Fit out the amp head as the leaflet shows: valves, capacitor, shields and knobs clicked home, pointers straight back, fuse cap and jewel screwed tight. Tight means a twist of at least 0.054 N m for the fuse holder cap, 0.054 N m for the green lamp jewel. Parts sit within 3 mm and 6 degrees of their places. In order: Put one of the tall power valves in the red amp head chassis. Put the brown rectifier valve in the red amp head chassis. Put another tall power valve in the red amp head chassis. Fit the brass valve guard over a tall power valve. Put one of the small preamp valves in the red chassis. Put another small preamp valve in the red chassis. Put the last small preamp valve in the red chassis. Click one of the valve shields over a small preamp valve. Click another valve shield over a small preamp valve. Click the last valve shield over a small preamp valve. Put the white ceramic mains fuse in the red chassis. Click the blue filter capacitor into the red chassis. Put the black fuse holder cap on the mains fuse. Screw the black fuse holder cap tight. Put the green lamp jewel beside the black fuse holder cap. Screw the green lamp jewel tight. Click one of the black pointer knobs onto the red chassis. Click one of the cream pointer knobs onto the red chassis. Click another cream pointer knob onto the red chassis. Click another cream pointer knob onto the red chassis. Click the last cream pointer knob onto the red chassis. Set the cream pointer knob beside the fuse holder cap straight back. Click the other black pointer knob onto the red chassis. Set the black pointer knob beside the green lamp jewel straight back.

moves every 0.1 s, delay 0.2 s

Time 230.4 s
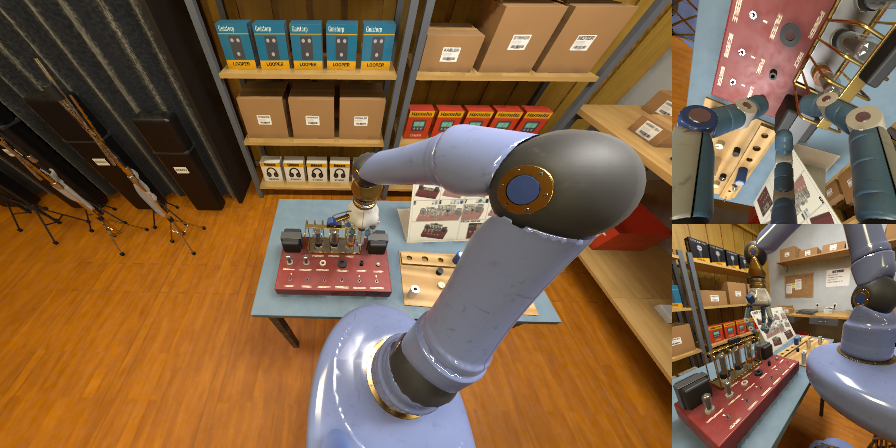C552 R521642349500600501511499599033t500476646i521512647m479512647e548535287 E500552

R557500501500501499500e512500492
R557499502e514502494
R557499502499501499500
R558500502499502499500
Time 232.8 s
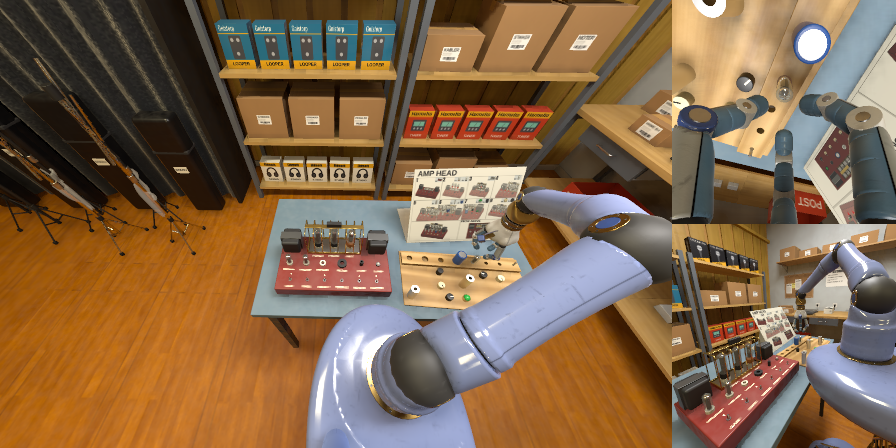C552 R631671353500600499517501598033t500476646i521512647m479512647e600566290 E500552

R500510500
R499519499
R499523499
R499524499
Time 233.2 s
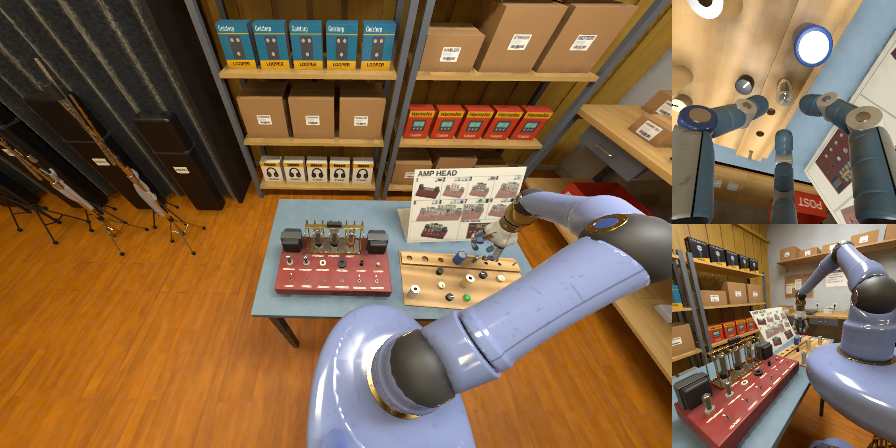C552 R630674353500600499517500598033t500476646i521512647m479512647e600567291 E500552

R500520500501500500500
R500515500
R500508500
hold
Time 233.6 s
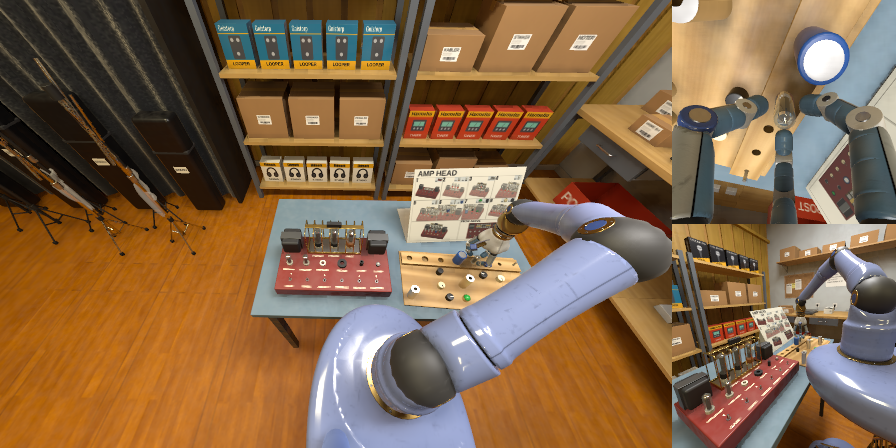C552 R630683352500600500517500598033t500476646i521512647m479512647e602571293 E500552

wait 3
Rt500502501i497499500m503498500
Rt500504501i495498500m505497500
Rt500505500m505497500
Rt500506500i495497500m505497500
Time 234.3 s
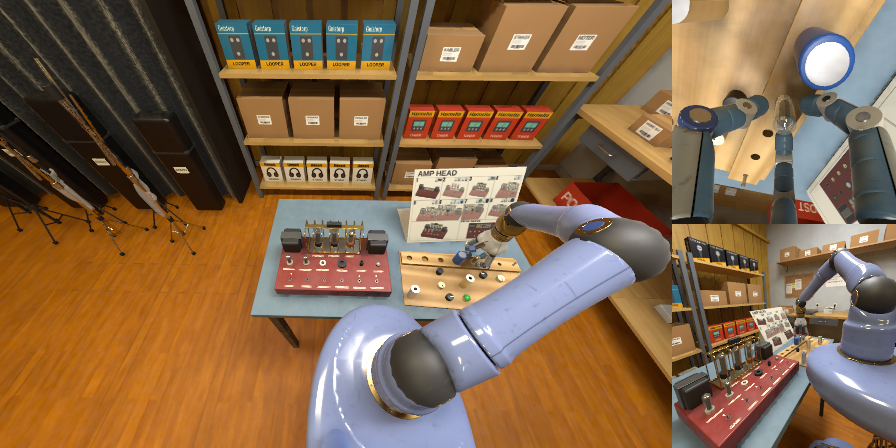C552 R630684352500600500517500598032t500476646i521512647m479512647e603572294 E500552

Rt500506500i496497500m505497500
Rt500505500i496497500m505497500
Rt500502499i499499499m502499499
Rt500507496i491495495m510495494
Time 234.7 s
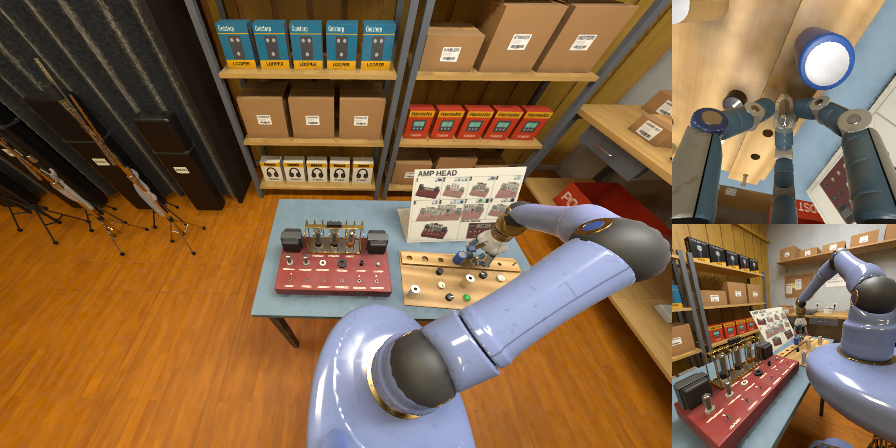C552 R630684352500600500517500598019t500483647i515509647m485509647e603572294 E500552

Rt500513493i483490490m517490489
Rt500517491i478487486m522487486
hold
Ri479488487
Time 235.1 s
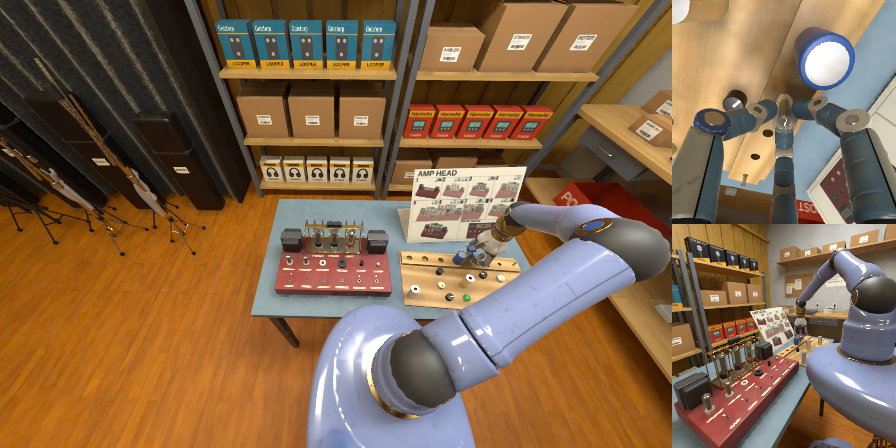C552 R630684352500600500517500598015t500485646i514508646m487508646e603572294 E500552

Ri479489487
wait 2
R500489500
R499476500
R496463499500499500500
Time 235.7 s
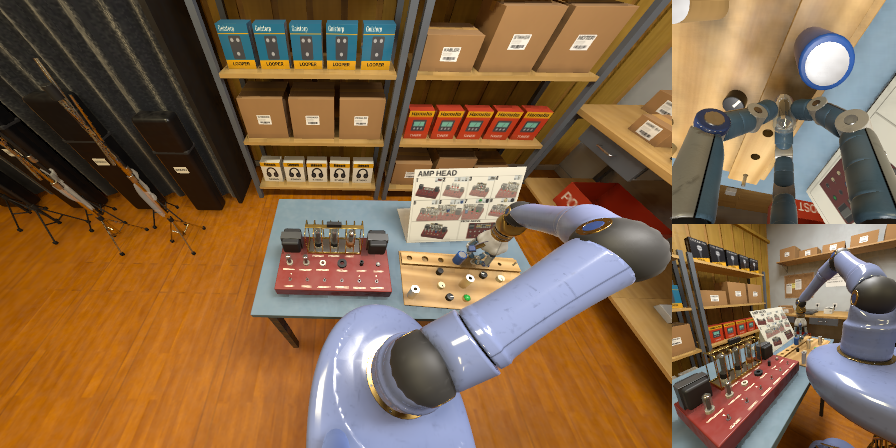C552 R630684352500600500517500598014t500485646i513508646m487507646e603572294 E500552

R491456499e488476487
R481453499e484473487
R472454499499499501500
R462461499499498501500
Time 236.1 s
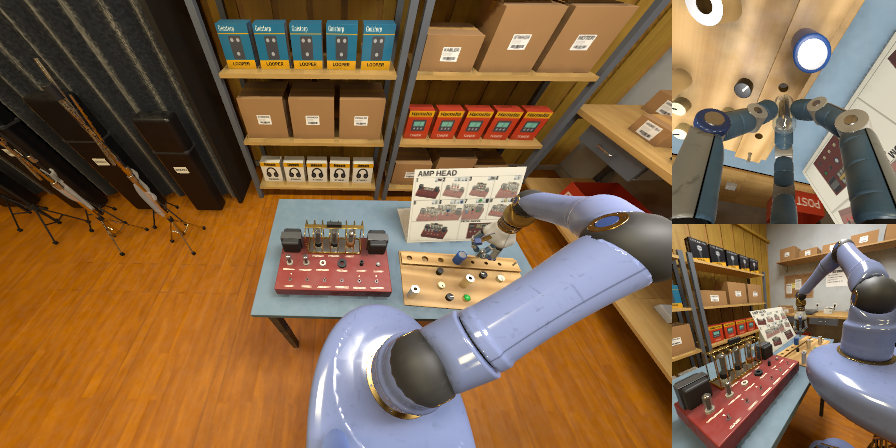C552 R628671352501600501517499599014t500485646i513508646m487507646e599564290 E500552

R455469498500498501500
R450478498500498501500
R447484498499498501500
R445491498499498501500e475483497
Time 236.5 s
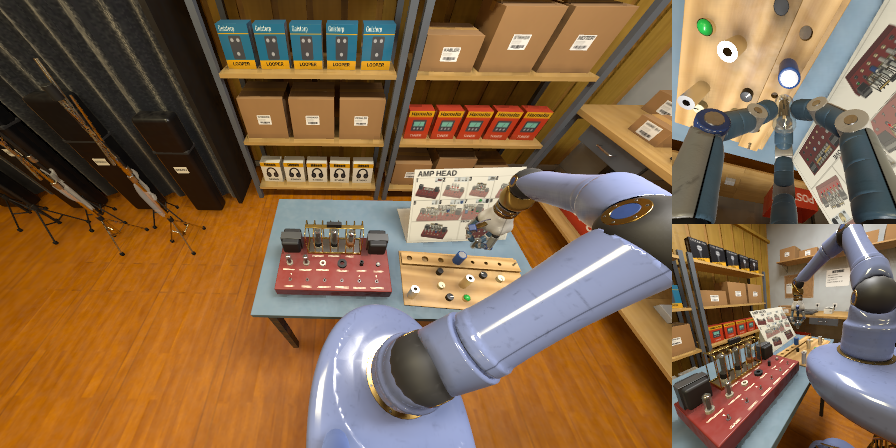C552 R613654352501600501515499599014t500485646i513508646m487507646e588551285 E500552

R444496498499498501500e477486497
R443498497500498501500e477487499
R443500498500498501500
R444500498500498501500
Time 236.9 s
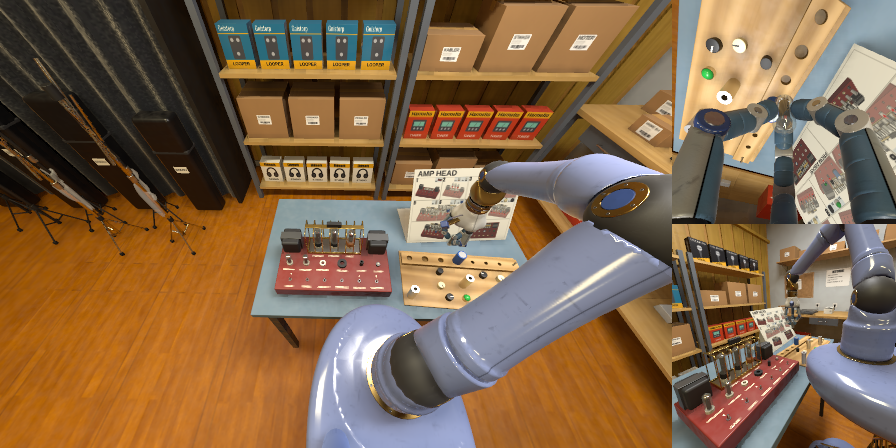C552 R591649351501600500512500599014t500485646i513508646m487507646e576543283 E500552

R444500498499498501500
R445500498499498501500
R445500498500498501500
R444500498500498501500
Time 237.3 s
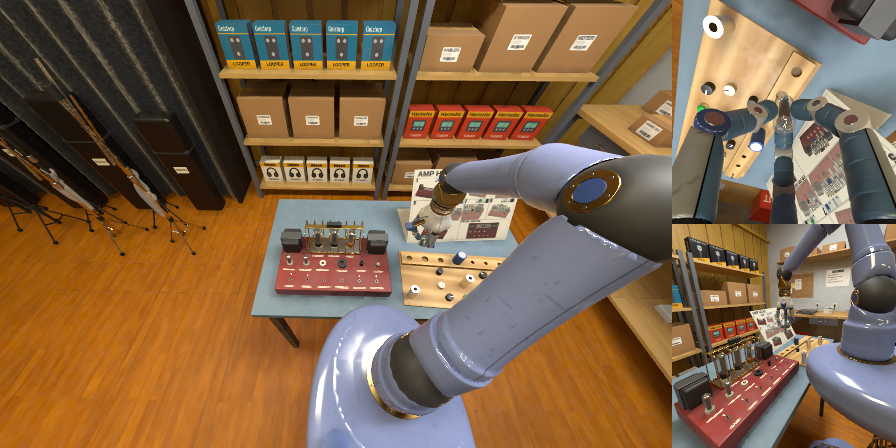C552 R567649350501600500509500600014t500485646i513508646m487507646e565538284 E500552

R444500497500498501500e486499506
R444500498500498501500
R445500498500498501500
R445500498500498501500
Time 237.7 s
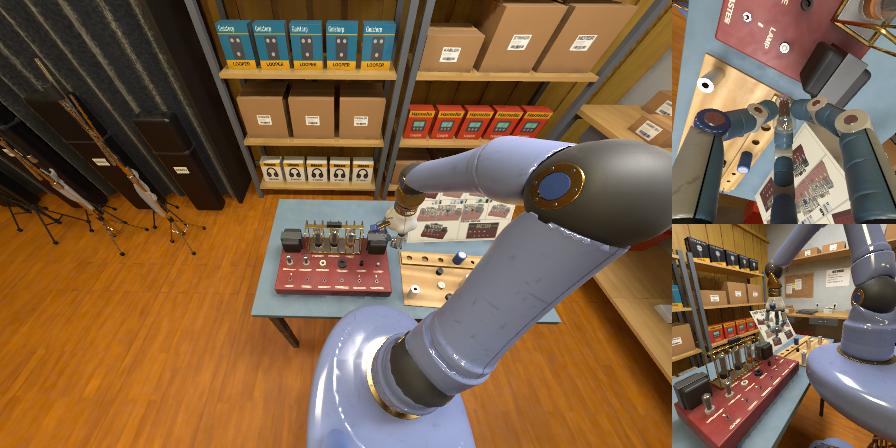C552 R543649349501600500506500600014t500485646i513508646m487507646e557536286 E500552

R444501498500498501500
R444503498500498501500
R445506498500498501500
R445510498e487512528
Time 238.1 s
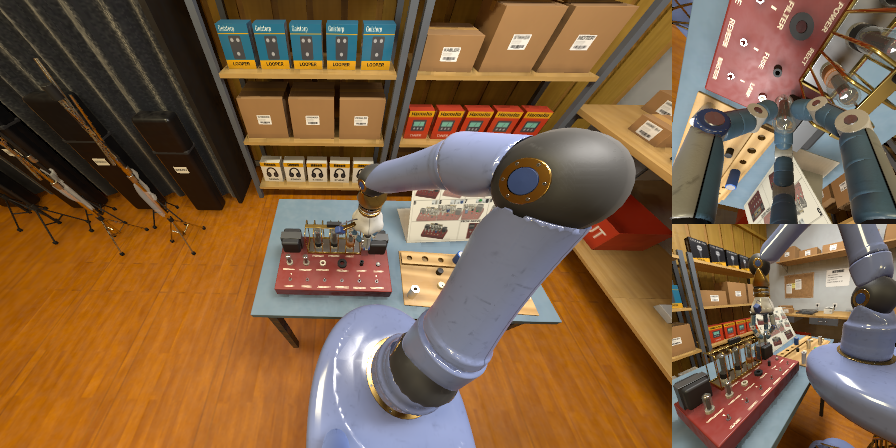C552 R519649348501600500503500600014t500485646i513508646m487507646e550537292 E500552

R449515498500499501500e485514531
R459524499
R470532499500499501500
R485531499
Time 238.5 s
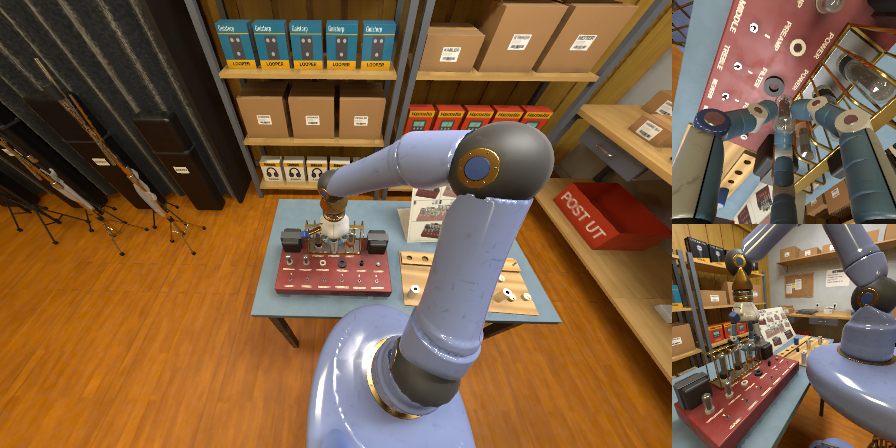C552 R496654347501600499501501600014t500485646i513507646m487507646e544542303 E500552

R496525500
R501513500
R501504499
hold
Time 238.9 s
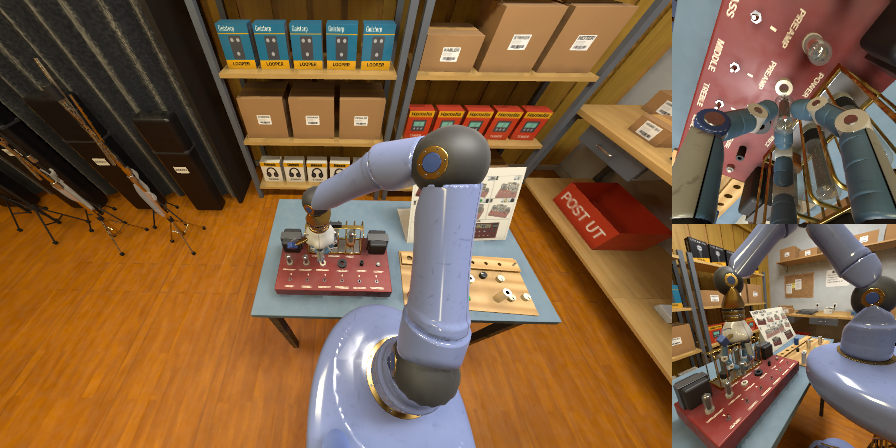C552 R488666347500600499500501600014t500485646i514507646m487507646e537548314 E500552

hold
Ri478490487
hold
R500500500
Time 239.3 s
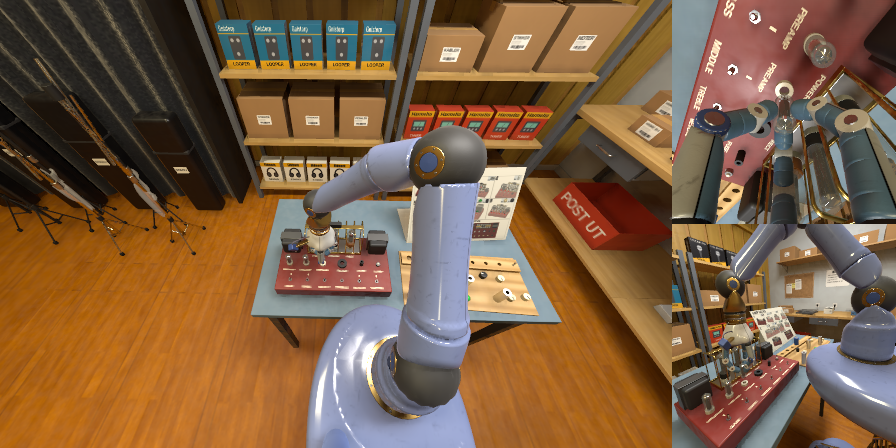C552 R488667346500600499500501600014t500485646i514507646m487507646e537549314 E500552

hold
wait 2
R500501500
R500503500
R500504499
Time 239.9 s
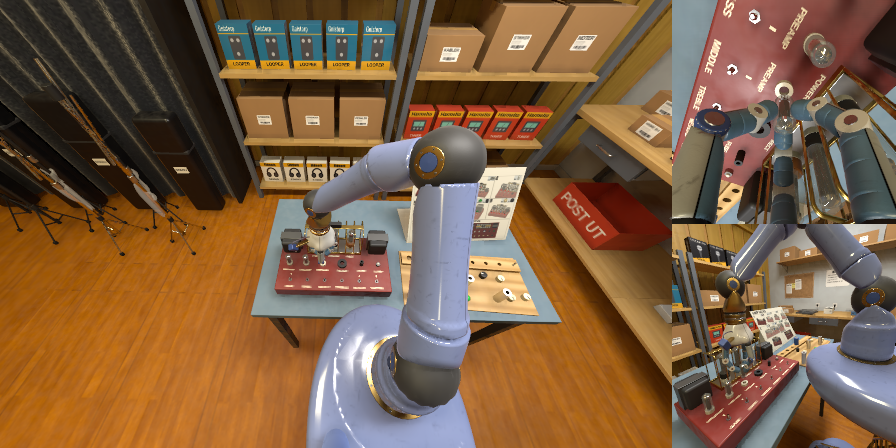C552 R488668346500600499500501600014t500485646i513508646m486507646e537549314 E500552

R500505499501500500500
R500505499
R500505499
R500505499
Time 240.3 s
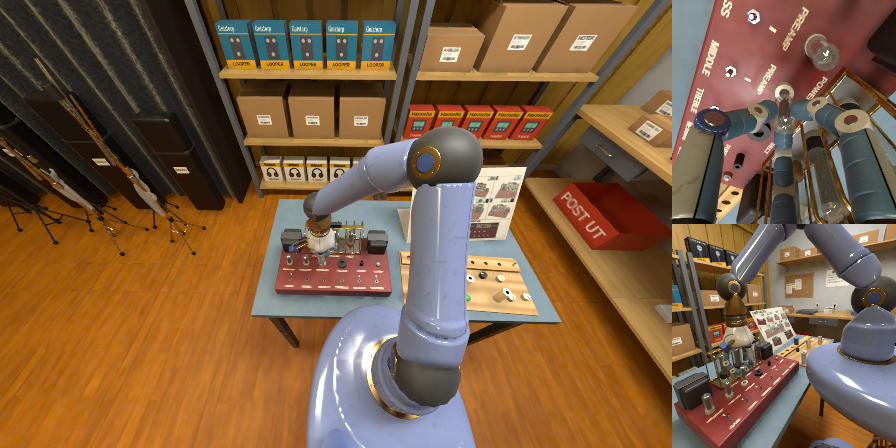C552 R488670346500600500500500600014t500485646i513508646m486507646e537549315 E500552

R500504500
R500503502
R500503502
R500503501m522489486
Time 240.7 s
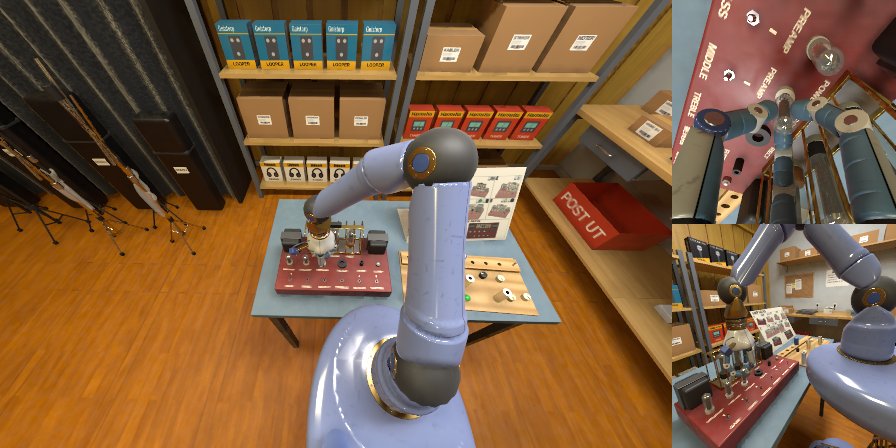C552 R488672346500600500500500600014t500485646i513508646m486507646e536550316 E500552

R500504500
R500504500
R500505500
R500506500
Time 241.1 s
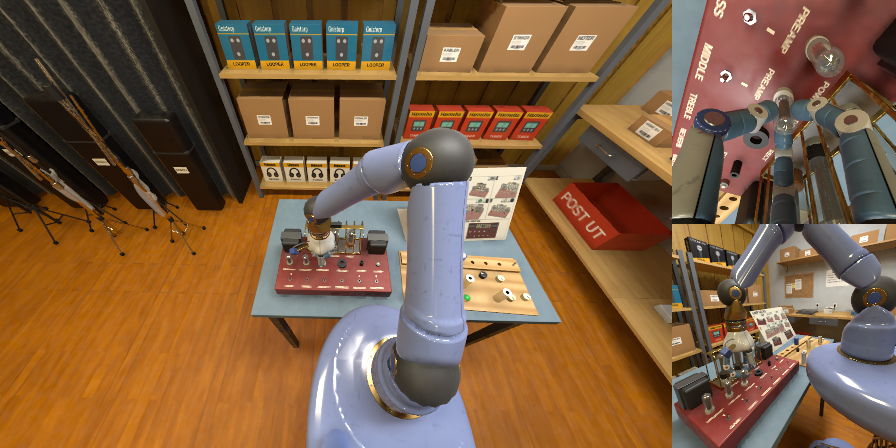C552 R488673347500600500500500600014t500486646i513508646m486507646e535551317 E500552

R500507500
R500507500
R500507500
R500508501
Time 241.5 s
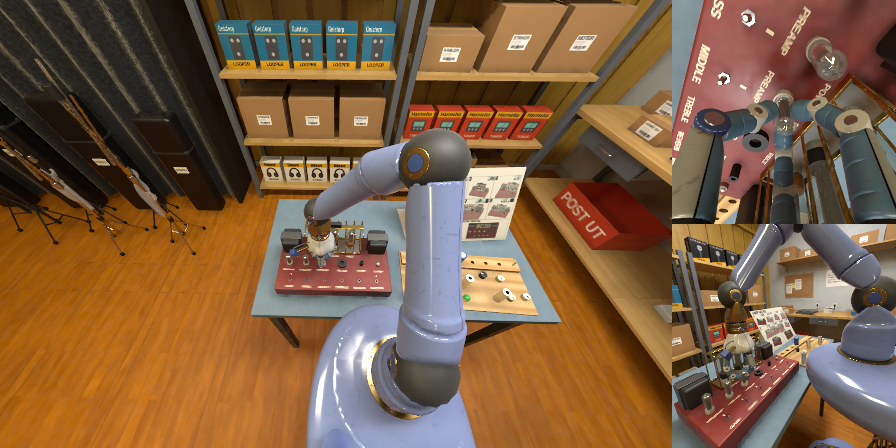C552 R488674347500600500500500600014t500486646i513508646m487507646e535552318 E500552

R500500501i480488487m521488487
hold
hold
hold
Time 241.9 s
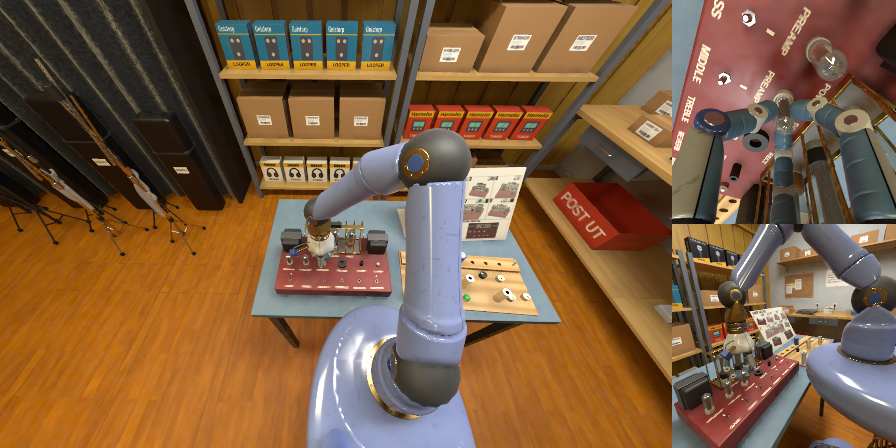C552 R488674346500600500500500600014t500485646i513507646m486507646e535551317 E500552

hold
hold
R500499500
R500498500
R500498500
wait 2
Rt500508496i489494494m512494494
R500499500t500501500i499500500m501500500
Rt500499500i501500500m499500500
R500498500t500499500i501501500m499501500
R500495500t500498499i501501499m499501499
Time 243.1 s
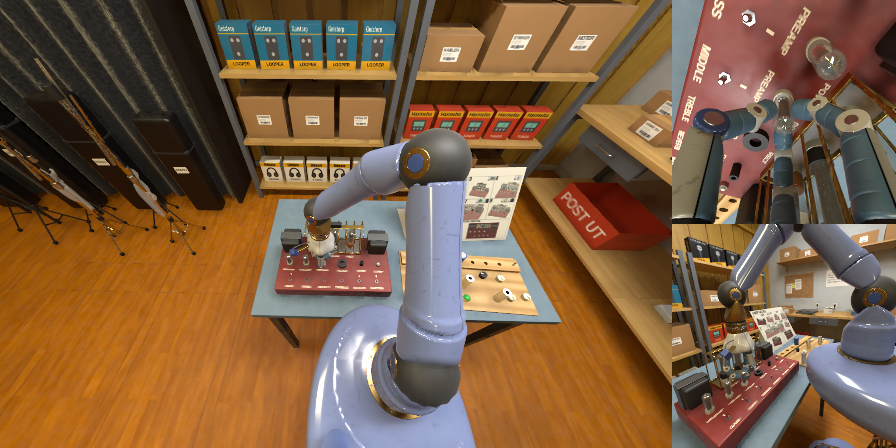C552 R488674346500600500500500600017t500484647i514508647m485508647e535551317 E500552

R500491500t500498499i502501499m498501499
R500483500t500495500i504502500m496502500
R502475500m497502500
R509468499
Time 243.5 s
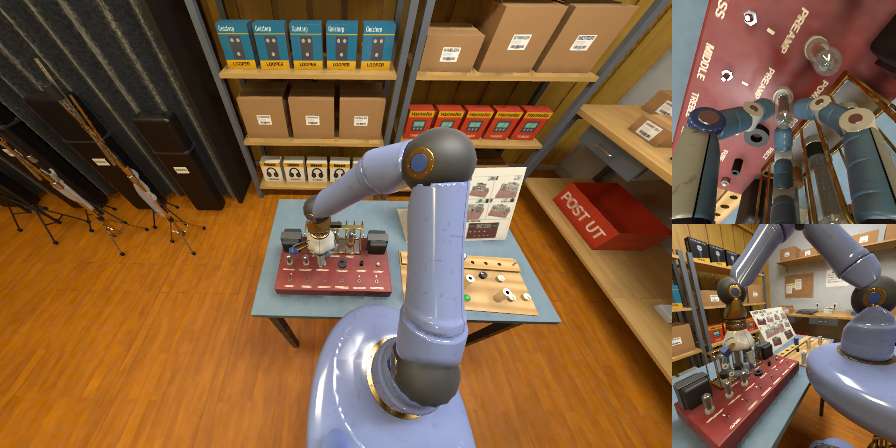C552 R488671346500600500500500600021t500481646i516509646m483509646e535550316 E500552

R517465497
R532472496500501500500
R545483495500502500500e522484470
R552492494499503500500
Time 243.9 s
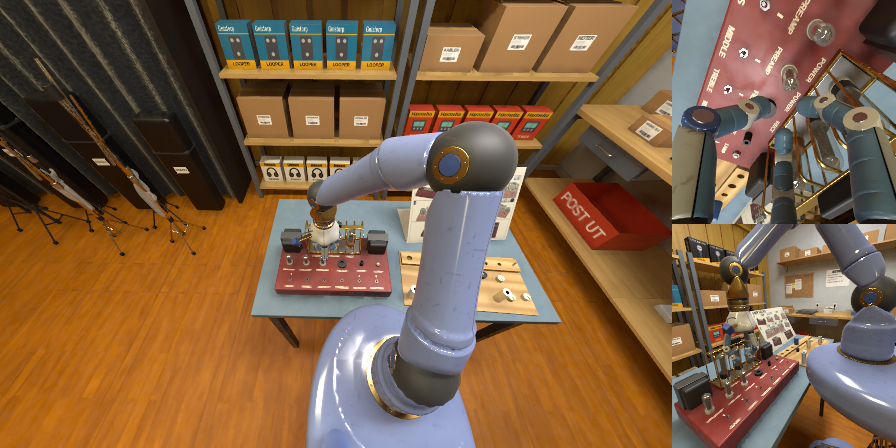C552 R493657346500600501500499600028t500478646i519511646m481511646e540543306 E500552

R553496494499503499500
R553497493499503499500
R554498493500503499500
R555499494500503499500
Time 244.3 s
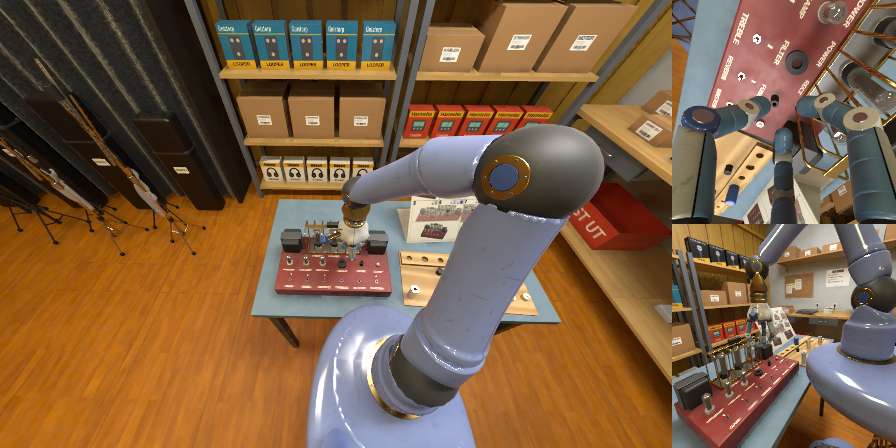C552 R515654343500600501504499600028t500478646i519511646m481511646e548537294 E500552

R554499494499503499500
R553500493499504499500e511498485
R554500493500504499500
R554500494500504499500
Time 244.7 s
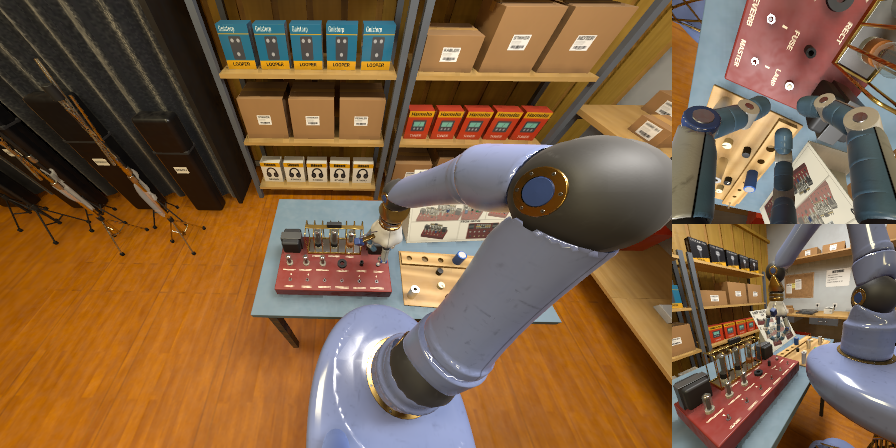C552 R538654340500600500509500600028t500478646i519511646m481511646e551534284 E500552

R553500494499503499500
R554500493499503499500
R554499493500504499500
R553500494500504499500
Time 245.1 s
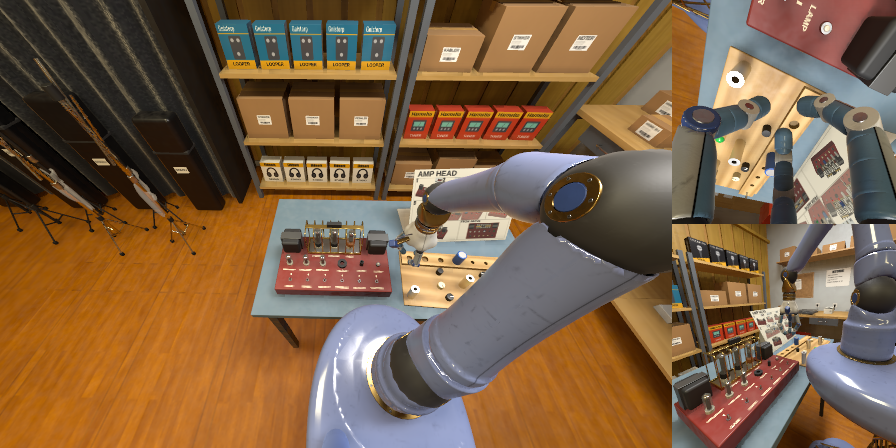C552 R561654338499600500514500599028t500478646i519511646m481511646e557534279 E500552

R554501494500504499500e524507496
R553502494500503499500
R553504493500503499500
R552508494500503499500
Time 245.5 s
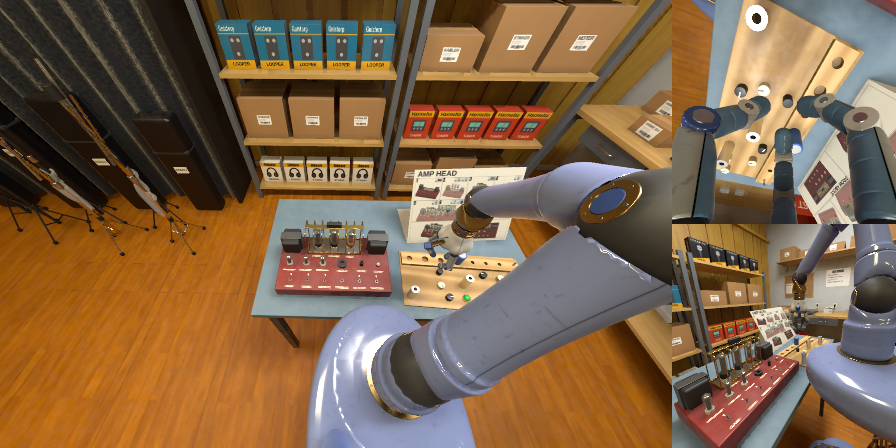C552 R583654335499600500520500598028t500478646i519511646m481511646e565536277 E500552

R551512495499503499500
R546518495499503499500
R538524496
R524525498e524517504
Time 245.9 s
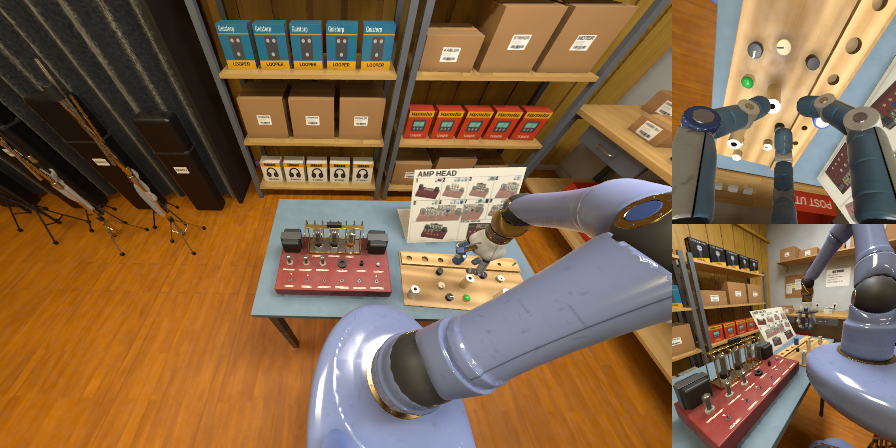C552 R605658332499600500524501597028t500478646i519511646m481511646e577541276 E500552

R512523499501501499500
R504513500
R500504501500500499500
hold
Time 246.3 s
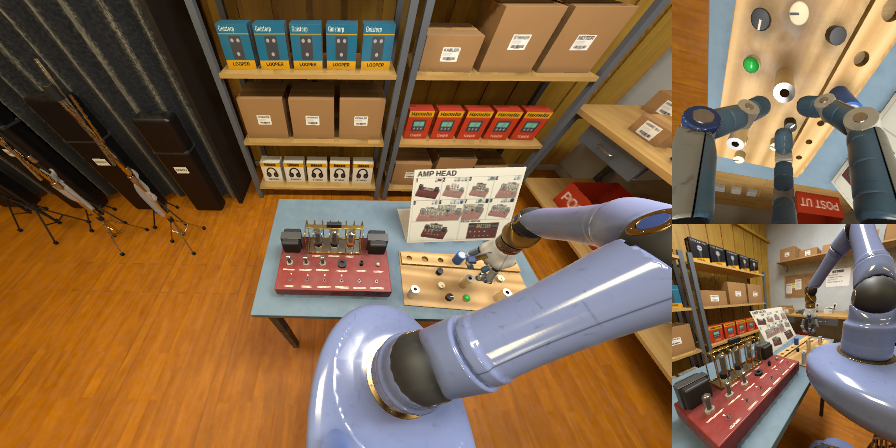C552 R614668331499600500526500597028t500478646i519511646m481511646e587549278 E500552

R500500500
R500502500t500497500i503502500m497502500
R500512500t500495500i505503500m496503500
R500523500500501500500
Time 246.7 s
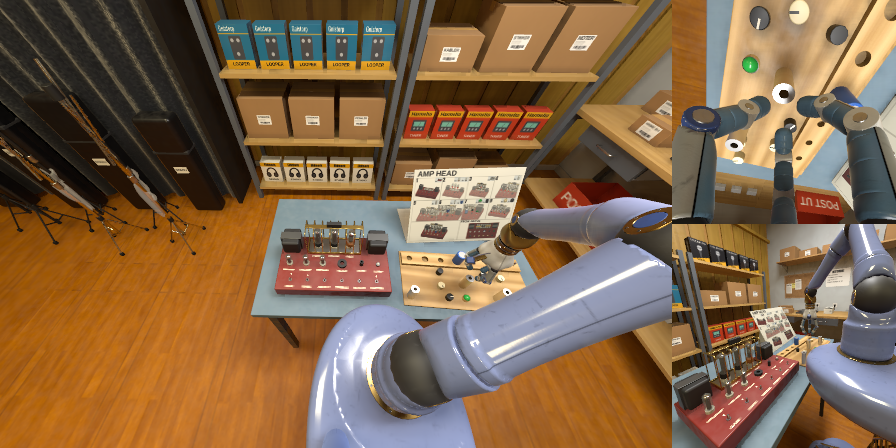C552 R614668331500600500525500597028t500477646i519511646m480511646e588549278 E500552

R500530500
R500531499
R500526500
R500519500
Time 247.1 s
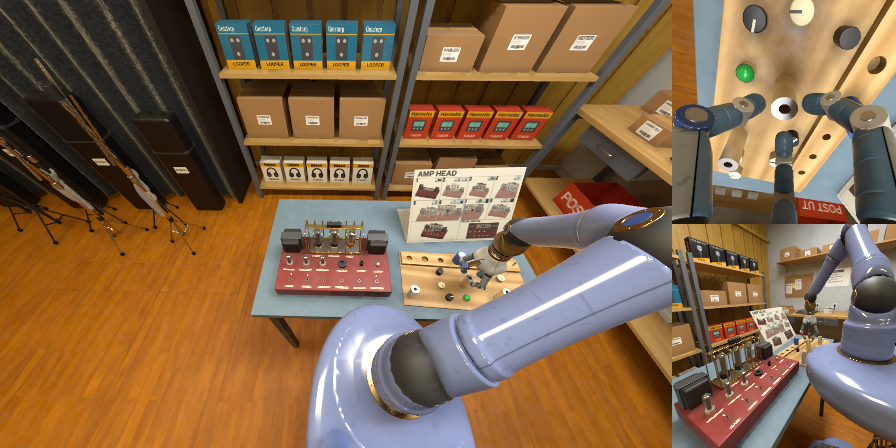C552 R614678331500600500526500597038t500473646i524514646m477513646e591553282 E500552

R500510500
hold
hold
Rt500502500i498499500m502499500
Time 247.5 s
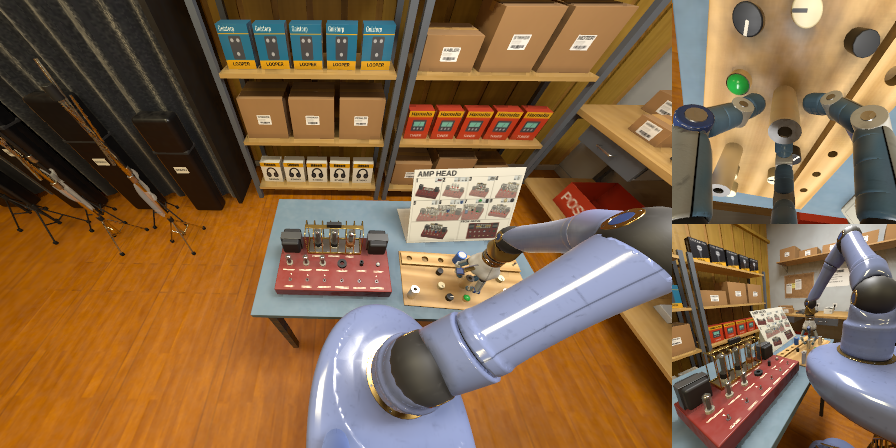C552 R614685331500600500526500597038t500473646i524514646m477514646e595558286 E500552

R500500500t500505500i496498500m504498500
Rm504498500
Rt500505500i496498500m504498500
Rt500504500i496498500m504498500
Rt500504500i496498500m504498500
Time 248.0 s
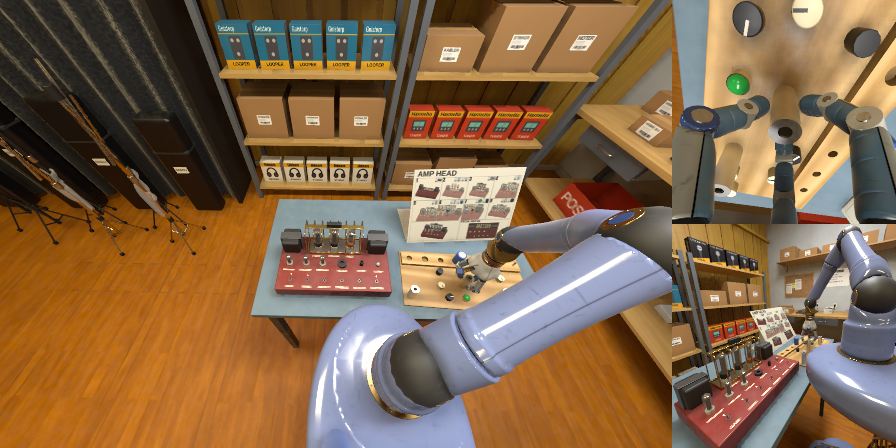C552 R614685331500600500526500597030t500477646i521512646m480512646e594558286 E500552

Rt500504500i496498500m504497500
Rt500501500i499499500m501499500
Rt500506497i492495496m509495496
Rt500513493i484490490m517490490
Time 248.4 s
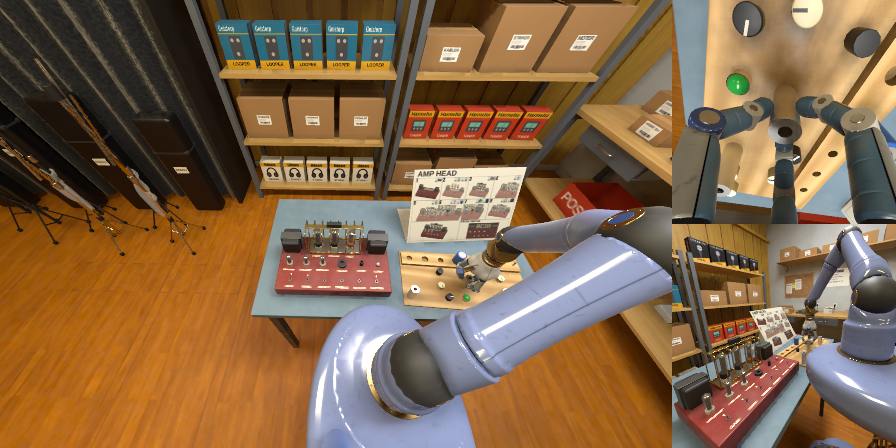C552 R614685331500600500526500597024t500481647i518510647m483510647e594558286 E500552

Rt500517491i479488487m522487486
Rt500515492m521488487
hold
hold
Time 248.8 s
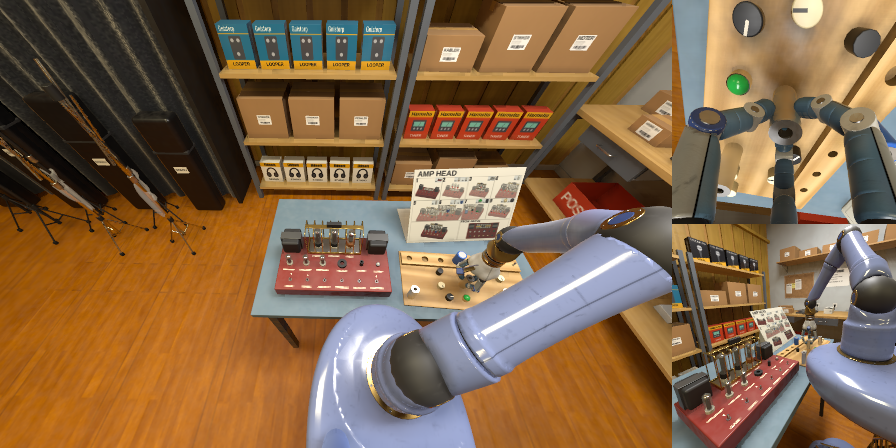C552 R614685331500600500526500597020t500483645i517509646m484509646e594558286 E500552

R499487500
R498472500
R494459500
R488452501500499500500e476475481
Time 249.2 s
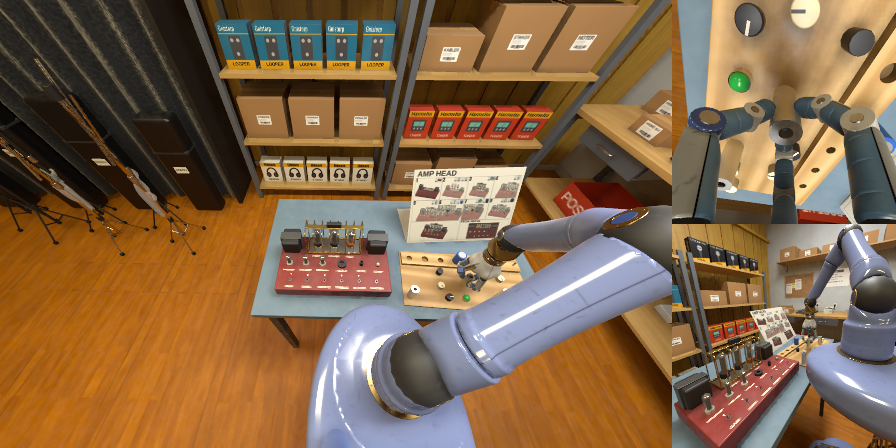C552 R614681331500600500526500597020t500483645i517509646m484509646e593556285 E500552

R479450502
R470453503499498501500i479490488m521490488
R460460505499498501500
R454469506500498501500
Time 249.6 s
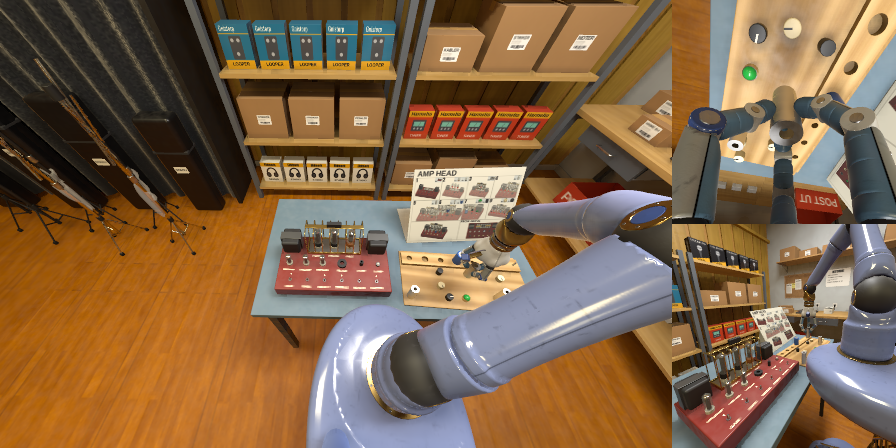C552 R608661331501600500525500597020t500483645i517509646m484508646e583546278 E500552

R448479506
R444486505500498501500
R442492506
R442497506499498501500e478494501
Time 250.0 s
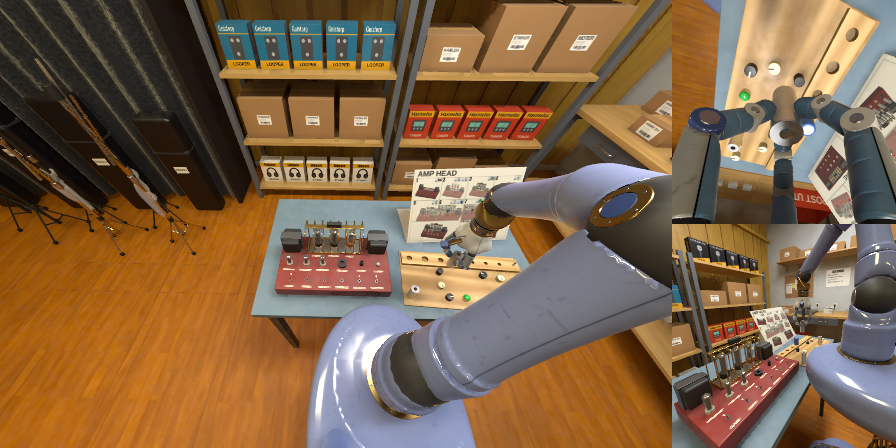C552 R588650334501600500523500597020t500483645i517509646m484508646e566536275 E500552

R442499506t500513494i478490488m522491488
R443500506500498501500
R442500507500498501500
R442500507500498502500
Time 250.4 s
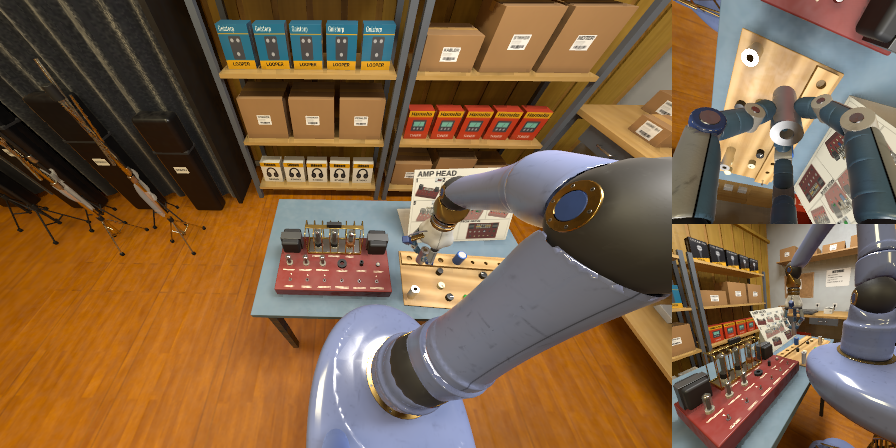C552 R563648336501600499520500598020t500484645i517509646m484509646e554533275 E500552

R442501506500498502500
R441501506500498501500
R441500507500498501500
R442500507500498502500i477491487m522492487e502505521
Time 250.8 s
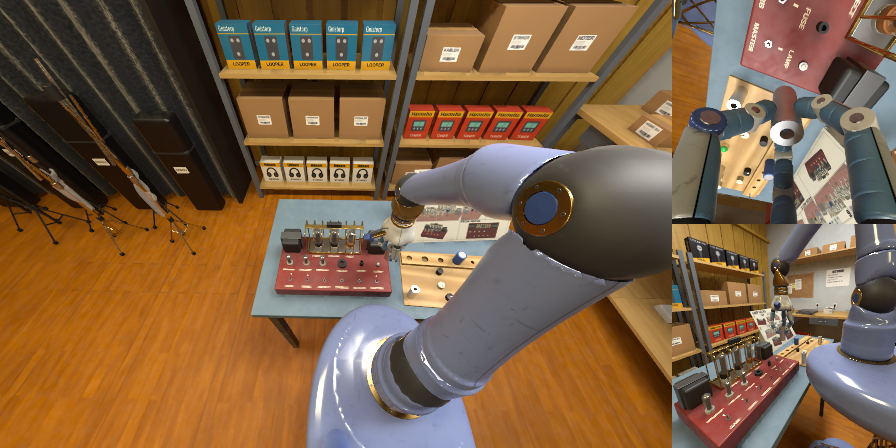C552 R539648339501600499517501598020t500484645i517509646m484509646e548532277 E500552

R441500506500498502500e501507525
R441500506500498501500e497509528
R441500507501498501500e492510530
R442501506501498501500e488511531
